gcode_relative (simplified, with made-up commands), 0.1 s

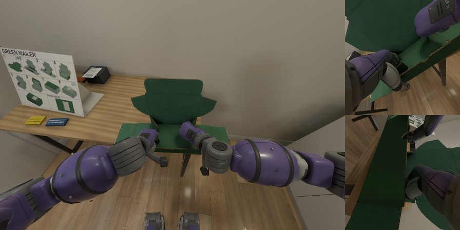R 440 -84 840, 67 -27 -70, 47 88 11, 0, tips 11 46 121, 16 57 127, 7 45 63, -10 43 56. L 350 79 843, -2 0 -100, -100 8 2, 48, tips 15 -17 125, 21 -82 125, 4 -76 125, -12 -77 122. Base. Head 0 52. Camera 160 0 1306, 62 0 -79, 0 -100 0

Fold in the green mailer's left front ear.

T2 G91 G1 X-0.4 Y-0.5 Z0.2 A0.0 B0.0 C0.0 S41.6
T2 M100 (thumb) 0.0 -1.2 0.0
T2 M100 (middle) 0.0 1.7 0.0
T2 M100 (ring) 0.0 1.7 0.0
